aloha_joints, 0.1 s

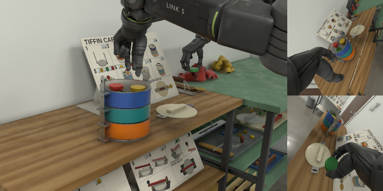R joints 70 86 -88 122 81 -39 -4, 425 -292 156, 0 0 -100, 76 65 0, 40, tips 12 7 104, 20 59 105, 5 61 106, -9 36 47, -18 35 43. L joints 66 58 -56 98 96 -71 -28, 531 232 254, 0 1 -100, -48 88 1, 46, tips 13 -10 105, 20 -69 105, 6 -69 105, -8 -34 56, -18 -33 50. Torso joints 789. Base. Camera 366 941 414, 19 -94 -29, -98 -21 3
[1.146, 1.017, -0.986, 1.703, 1.667, -1.237, -0.487, 0.57, 0.013, -0.010, 0.105, 0.020, -0.069, 0.105, 0.006, -0.069, 0.105, -0.008, -0.034, 0.056, -0.018, -0.033, 0.050, 1.222, 1.497, -1.541, 2.137, 1.416, -0.675, -0.068, 0.50, 0.012, 0.007, 0.104, 0.020, 0.059, 0.105, 0.005, 0.061, 0.106, -0.009, 0.036, 0.047, -0.018, 0.035, 0.043, 0.789, 0.000, 0.000, 0.000]

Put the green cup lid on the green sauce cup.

[1.140, 1.018, -0.987, 1.703, 1.666, -1.231, -0.490, 0.57, 0.013, -0.010, 0.105, 0.020, -0.069, 0.105, 0.006, -0.069, 0.105, -0.008, -0.034, 0.056, -0.017, -0.033, 0.050, 1.277, 1.364, -1.528, 2.119, 1.303, -0.754, 0.144, 0.31, 0.013, 0.024, 0.102, 0.019, 0.050, 0.103, 0.005, 0.054, 0.103, -0.009, 0.036, 0.047, -0.018, 0.035, 0.043, 0.792, 0.000, 0.000, 0.000]
